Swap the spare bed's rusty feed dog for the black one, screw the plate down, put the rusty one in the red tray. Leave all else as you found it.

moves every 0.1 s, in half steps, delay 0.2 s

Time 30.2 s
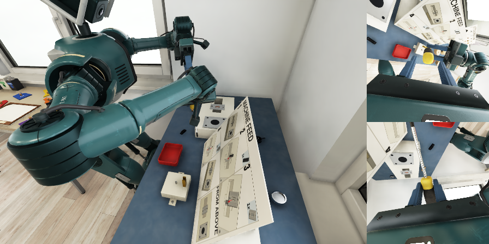C539 R505584378492571570401500490027e455542288 L503567393508571430507430429055e484555499

L504540459
L504538463500500500497
L505536467
L503534468
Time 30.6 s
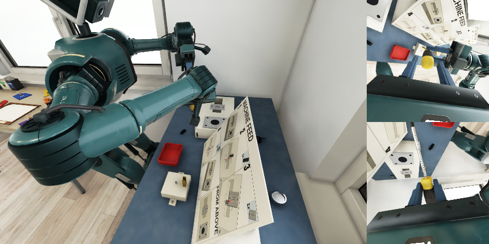C539 R505584378492571570401500490027e455542288 L504572387508571430507430429049e485558495

L502522478
hold
hold
L498498502500500500460
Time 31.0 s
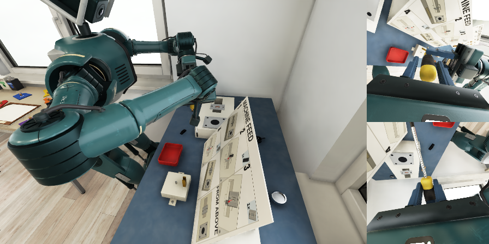C539 R505584378492571570401500490027e455542288 L505578381508571430507430429046e486561490

L500498500500500500460
L500500500500500500460
L500500500500500500463
hold
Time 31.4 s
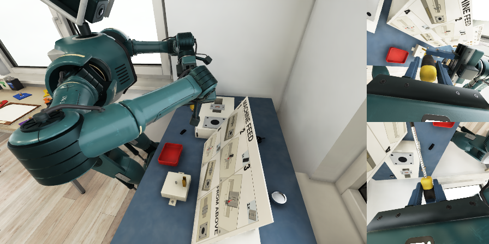C539 R505584378492571570401500490027e455542288 L505578381508571430507430429036e486561490

hold
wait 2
R500500500500500500523
hold
hold
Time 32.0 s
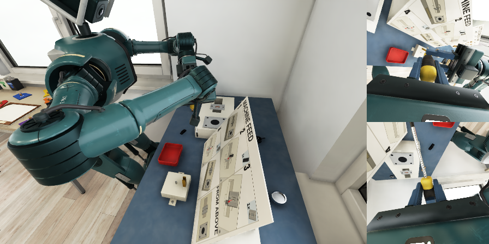C539 R505584378492571570401500489027e455542288 L505578381508571430507430429029e486561490

hold
hold
hold
R501494494 L499492508
